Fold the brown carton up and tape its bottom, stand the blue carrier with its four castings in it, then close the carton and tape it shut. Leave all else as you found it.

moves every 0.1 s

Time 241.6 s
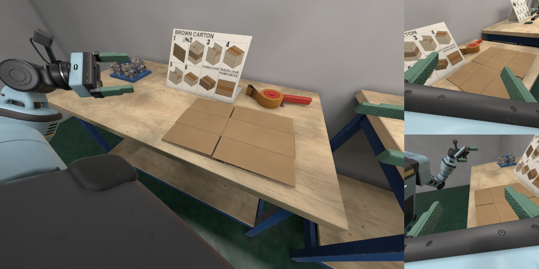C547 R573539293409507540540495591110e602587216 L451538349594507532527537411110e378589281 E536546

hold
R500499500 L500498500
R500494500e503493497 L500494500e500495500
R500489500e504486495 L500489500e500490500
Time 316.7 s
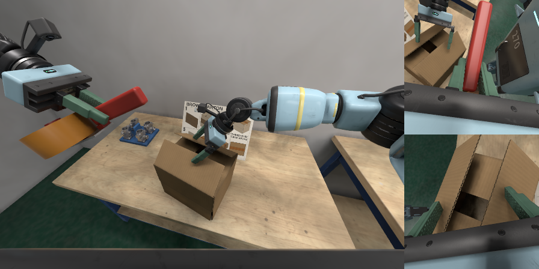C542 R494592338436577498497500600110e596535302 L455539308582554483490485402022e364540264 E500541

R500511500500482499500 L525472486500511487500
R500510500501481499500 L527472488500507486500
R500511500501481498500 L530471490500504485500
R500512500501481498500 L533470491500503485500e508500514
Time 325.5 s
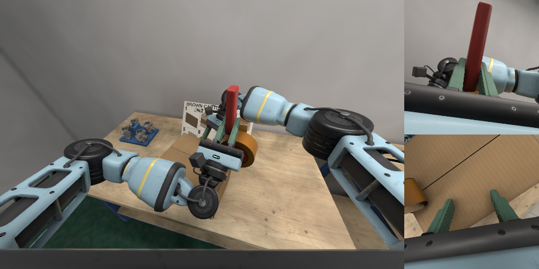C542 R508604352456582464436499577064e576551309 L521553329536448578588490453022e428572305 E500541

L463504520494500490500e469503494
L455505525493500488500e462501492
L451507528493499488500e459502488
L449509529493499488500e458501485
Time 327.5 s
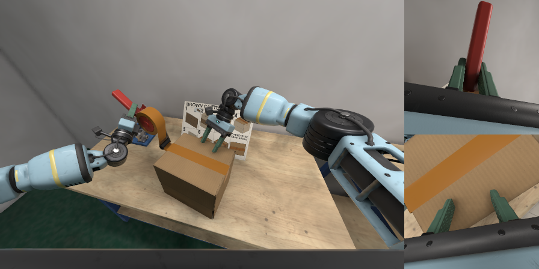C542 R508604352456582465436499577064e576551309 L428573378503470595552419472022e374568275 E500541

L507508497499500498500
L511503495
L510501495
L508501496e502499504
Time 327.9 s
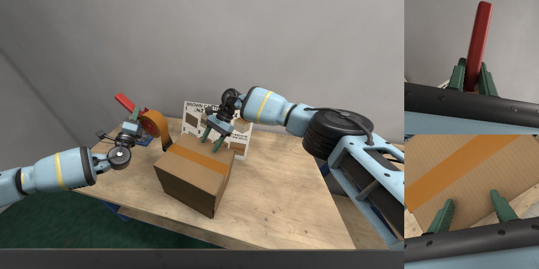C542 R508604352456582465436499577064e576551309 L432575376503470595551418473022e375570276 E500541

L506501498
L504500499
L503500500
hold
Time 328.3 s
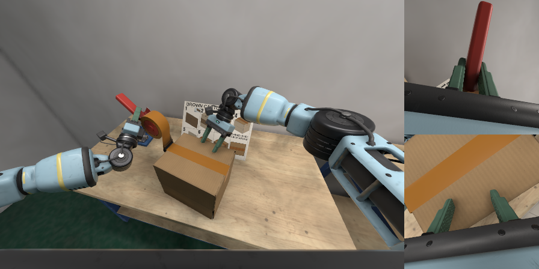C542 R508604352456582465436499577064e577551308 L433575374503469595552419472022e375569276 E500541

hold
L502509500
L502517500
L502519500
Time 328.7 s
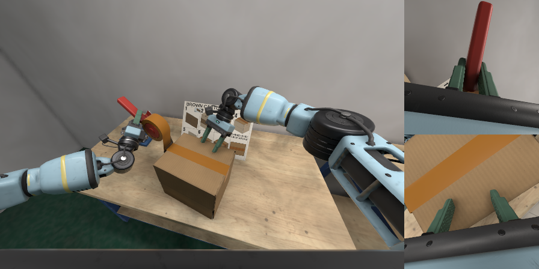C542 R508604352456582464436499577064e576551308 L433579374503469595552419472022e376571276 E500541

L502516500
L502513500
L503507500499501498500
L510497496501501503500
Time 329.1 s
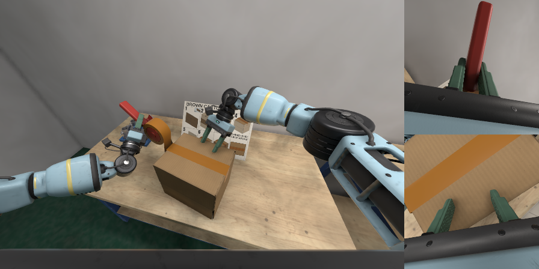C542 R508604352456582464436499577064e577551308 L434583374504469595554420472022e377573276 E500541

L517487492504500508500
L521483490506500511500
L520484491506501510500e503495505
L512490495504501505500
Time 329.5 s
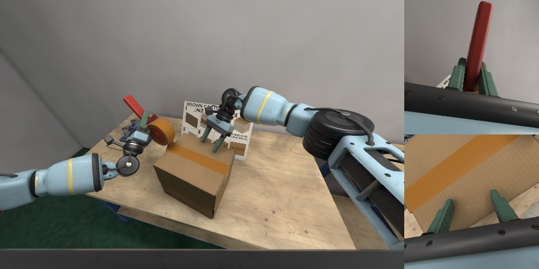C542 R508604352456582465436499577064e576551308 L441577370510461592567435465022e378572278 E500541

L505496498
L502500500499500498500
hold
hold
R499505500 L485492509
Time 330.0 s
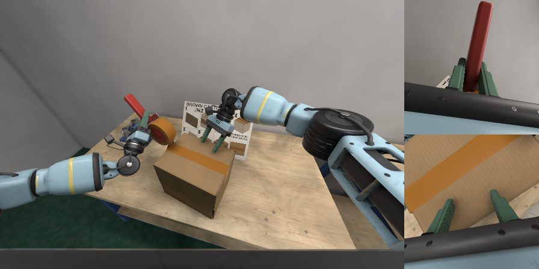C542 R508604352456582465436499577064e576551309 L442576370510460591568436464022e378572278 E500541

R499504500 L472485516498501498500
R499498500 L474489514496502505500
R499492500 L486500506494504512500
R500486500e500488500 L493505500493505514500
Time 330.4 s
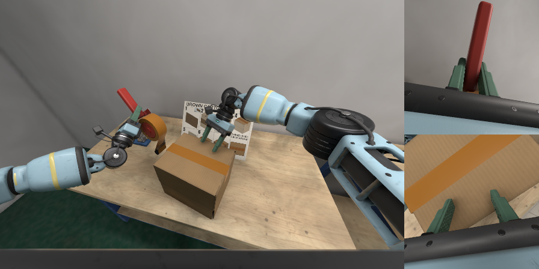C542 R508602352456583464436499577064e576550308 L433573375517467593572440465022e372566273 E500541

R501484499 L495507496492505515500
R501487499500501500500 L495510495491505515500
R500491499499503501500 L494512494491506515500
R501493499498505502500 L493512494492506515500
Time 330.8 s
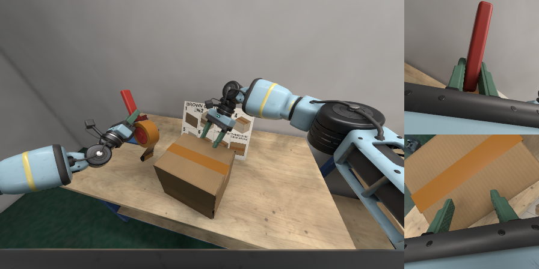C542 R508597352455582465438499578064e578546308 L431577373531484594582454465022e367560267 E500541

R503495497498507503500 L494512494492506515500e491486488
R505495494498509504500 L495512495492506515500e493486490
R508495492498509505500 L495512495493507515500
R509495491498509505500 L494512495494508515500
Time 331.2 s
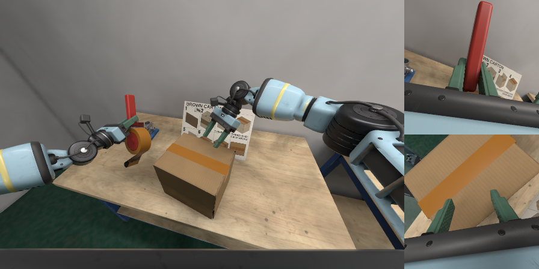C542 R510594350446579469448498585064e587546306 L428582370542502591587470461022e363555262 E500541

R510498490497510504500 L495515494493509515500
R510496489497510504500 L494513495494509514500
R511496488498509505500 L494514495494509514500
R512497488498509505500 L495515494493509514500
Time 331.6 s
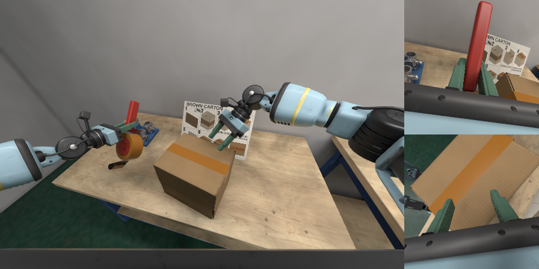C542 R515592345437574475461498592064e600547301 L426589368551521583586486451022e362554258 E500541

R512498488497509504500 L494515494493509515500
R511498488497510504500 L493515494494510514500
R510499488498510505500 L493515494495511513500
R510500489498509505500 L494516493495512513500
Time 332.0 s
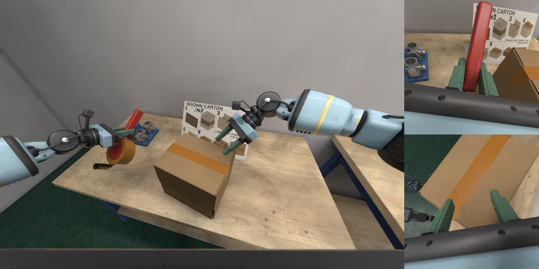C542 R520592340429569483475499597064e612548294 L423595365557539572579499438022e362557257 E500541

R509500489498508504500 L494516494495512513500
R508500489499508503500 L494517494495512513500
R508501490500508502500 L494518493495512513500
R509501490500507502500 L493518492495512513500
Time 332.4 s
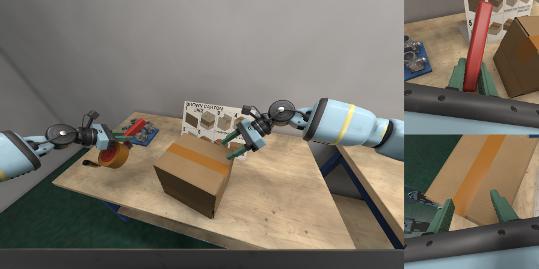C542 R523592336424565491488499599064e621548287 L420603362560555558565509424022e363558259 E500541

R509502489500507502500 L493518492495513513500
R509503488500507503500 L493518492495514512500
R509503487500508503500 L492519492496514511500
R509503487499508503500 L492520491496515511500
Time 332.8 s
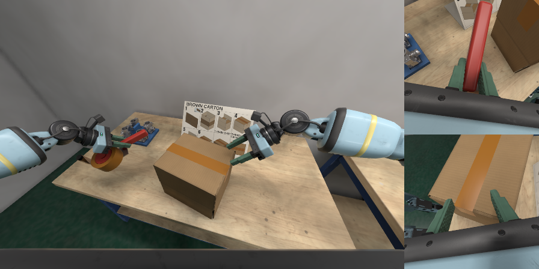C542 R527593330421562500499499600064e628549280 L417611358560568542545514412022e364559263 E500541

R509503488500508503500 L492520490495515511500
R508504489500508502500 L491520491495515510500
R507504489500508502500e511496485 L491520491496515510500
R505504490500509503500 L491521490496516509500e508500514
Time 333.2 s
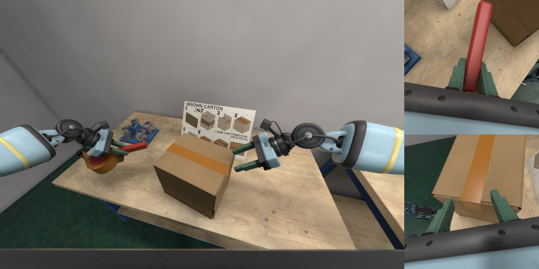C542 R531595326420559510512499599064e634548272 L413620354557579523521513403022e367561268 E500541

R504505491500509503500 L489522489495516508500
R503504493500509503500 L489522489496516507500
R501505494500508503500 L489525487495517507500
R500505495500507503500 L488524487496517507500
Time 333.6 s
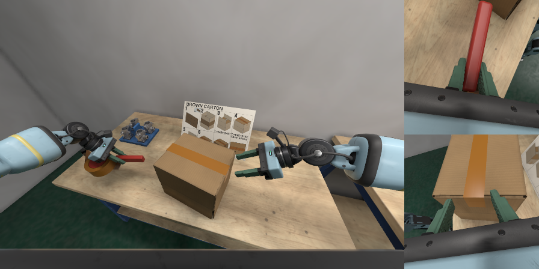C542 R532597322419555521525500597064e637548267 L409630349553585504495508400022e372563274 E500541

R499506495500506503500 L486524487496517506500
R499507496501507503500 L483527484496518503500
R499507496501507503500 L481528481496518501500
R498507495501506503500e501501498 L483527484497516500500
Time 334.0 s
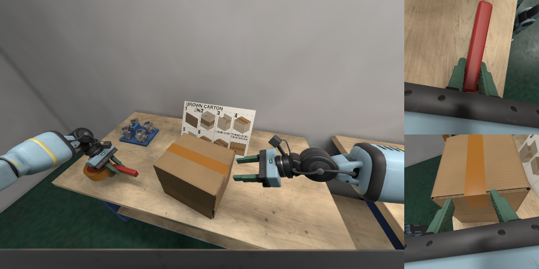C542 R532600321420551530535500594064e638547265 L402642342549586486468502405022e377568278 E500541

R498508495501506503500e501507497 L487525487497515500500
R498509495501506504500e502518494 L493524492498510501500
R498510496501506504500e504529489 L498524497500504501500
R500509498501507503500e503531487 L500524499
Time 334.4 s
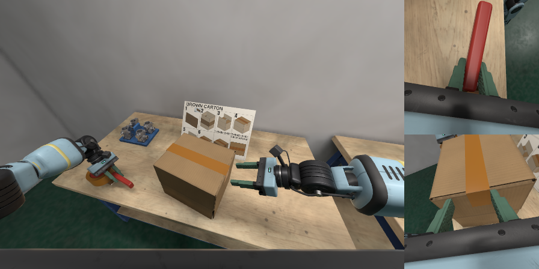C542 R531604319420547538543500590064e639555262 L398653338547585476454500411022e384574283 E500541

R501505500501505502500e502518491 L499518501
L499513501
L499508501
L500505501
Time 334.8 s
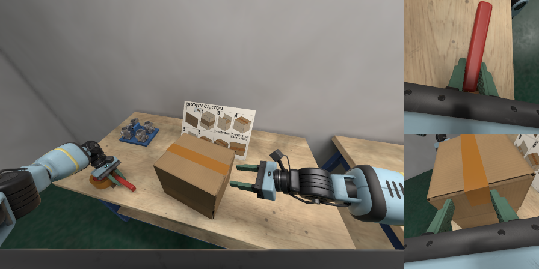C542 R531606319421545542547500588064e639559260 L398660339547585477454501411022e388578284 E500541

hold
hold
hold
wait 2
R500499500
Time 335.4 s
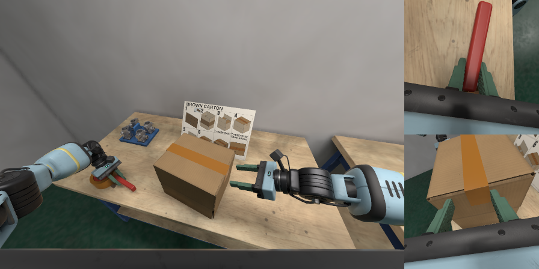C542 R531606319421545542547500588064e639560261 L398660339546585476454500411022e388578285 E500541

R500498500
hold
hold
R499500500 L500499500500500499500
hold
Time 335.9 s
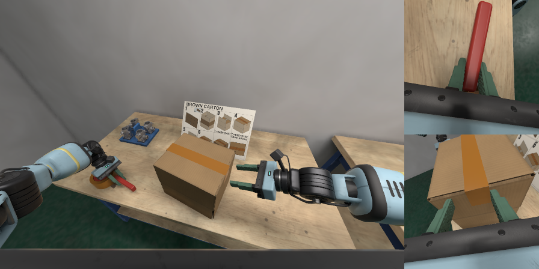C542 R531605319421545542547500588064e639559260 L398660339546585476454500411022e388578285 E500541

hold
hold
hold
L500499500
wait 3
L500499500500500499500
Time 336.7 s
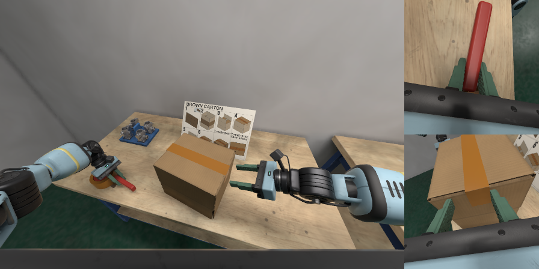C542 R531605319421545542547500588064e639559260 L398660339547585476454500411022e388578285 E500541

hold
hold
hold
L500501500500500501540
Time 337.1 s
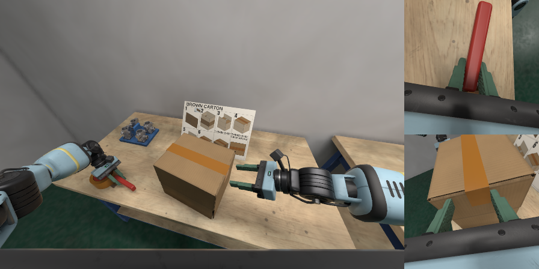C542 R531605319421545542547500588064e639559260 L398659339547585476454501411024e388578285 E500541

L500502499500500501540
L501503499500500501533
L500503500
hold
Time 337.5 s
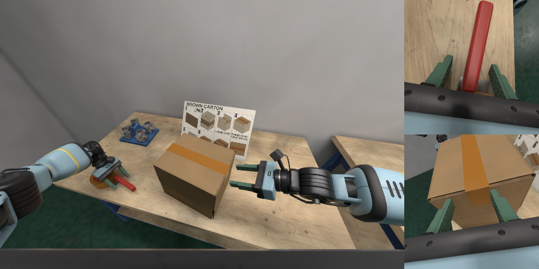C542 R531605319421545542547500588064e639559260 L398661339546586476454500411064e388579285 E500541

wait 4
L500499500
L500498500
L500494500
L499489500
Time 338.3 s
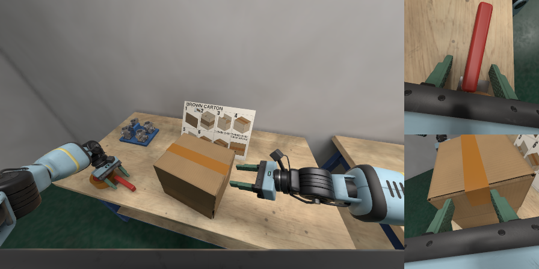C542 R531605319421545542547500588064e639559260 L398659339546586476454500411064e387578284 E500541

L497478502
L497467503
L503459504500499498500
L514456506499499495500
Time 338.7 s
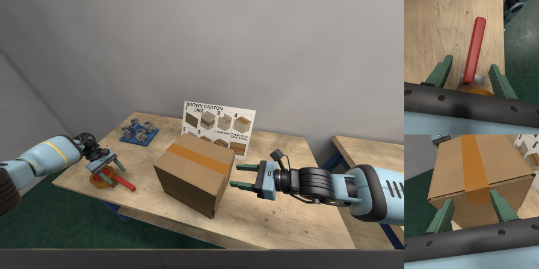C542 R531605319421545542547500588064e639559260 L398646340547585477455501411064e381571282 E500541

L526459509498498493500
L536465511497498492500
L541468511497498491500
L543469512497499490500
